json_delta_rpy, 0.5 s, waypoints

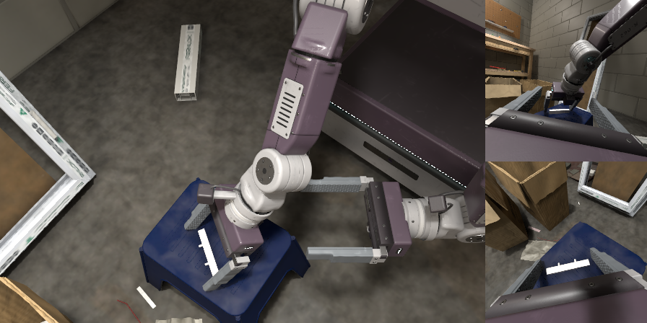R 658 -123 218, 52 -29 -80, -48 -88 1, 110. L 517 8 326, 67 -73 10, -73 -68 -10, 110. Camera 772 177 1049, -31 -39 -87, -67 74 -9

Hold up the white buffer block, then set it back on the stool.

{"right": {"position": {"x": 0.5, "y": 0.5, "z": 0.3}, "rotation": {"roll": 0.4, "pitch": 0.3, "yaw": 0.0}, "grip": 0.74}, "left": {"position": {"x": 0.0, "y": 0.0, "z": -0.2}}}
